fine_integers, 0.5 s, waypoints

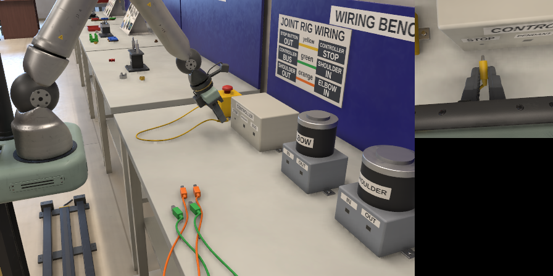R 579 57 56, 48 1 -88, 2 -100 0, 12. Base. Camera 129 -1089 524, 30 86 -40, 94 -33 -1
57937,5679,5566,-30391,-245,-7737,1160,0,0,0

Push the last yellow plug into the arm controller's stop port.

59188,5609,5556,-30343,-283,-7745,0,-1,-1,0
